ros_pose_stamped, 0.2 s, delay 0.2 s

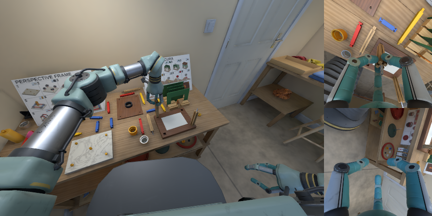R 194 -436 44, 43 43 -79, 90 -10 43, 49, tips 0 -33 147, 28 16 147, -28 17 147. L 575 -17 162, 0 4 -100, 96 -27 -1, 12, tips 0 17 146, 7 -4 142, -15 -8 146. Base. Head -6 46. Camera 105 -11 604, 69 -7 -72, -10 -100 0
right_pose: {position: {x: 0.1942, y: -0.4364, z: 0.0443}, orientation: {x: 0.670, y: 0.670, z: 0.322, w: 0.001}}
right_gripper: {position: 0.0494}
right_thumb: {thumb_x: 0.0000, thumb_y: -0.0327, thumb_z: 0.1467}
right_index: {index_x: 0.0281, index_y: 0.0164, index_z: 0.1465}
right_middle: {middle_x: -0.0284, middle_y: 0.0166, middle_z: 0.1468}
left_pose: {position: {x: 0.5749, y: -0.0166, z: 0.1621}, orientation: {x: -0.797, y: -0.604, z: -0.012, w: 0.017}}
left_gripper: {position: 0.0117}
left_thumb: {thumb_x: 0.0000, thumb_y: 0.0173, thumb_z: 0.1461}
left_index: {index_x: 0.0067, index_y: -0.0035, index_z: 0.1415}
left_middle: {middle_x: -0.0145, middle_y: -0.0083, middle_z: 0.1458}
base: {forward: 0.0000, left: 0.0000, turn_left: 0.000}
head: {pan: -0.099, tilt: 0.803}

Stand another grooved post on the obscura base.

right_pose: {position: {x: 0.1942, y: -0.4365, z: 0.0442}, orientation: {x: 0.669, y: 0.670, z: 0.322, w: 0.001}}
right_gripper: {position: 0.0496}
right_index: {index_x: 0.0283, index_y: 0.0165, index_z: 0.1466}
right_middle: {middle_x: -0.0284, middle_y: 0.0161, middle_z: 0.1469}
left_pose: {position: {x: 0.5767, y: -0.0186, z: 0.1520}, orientation: {x: -0.797, y: -0.604, z: -0.012, w: 0.017}}
left_gripper: {position: 0.0000}
left_thumb: {thumb_x: -0.0010, thumb_y: 0.0033, thumb_z: 0.1391}
left_index: {index_x: 0.0039, index_y: -0.0021, index_z: 0.1400}
left_middle: {middle_x: -0.0004, middle_y: 0.0077, middle_z: 0.1347}
base: {forward: 0.0000, left: 0.0001, turn_left: 0.000}
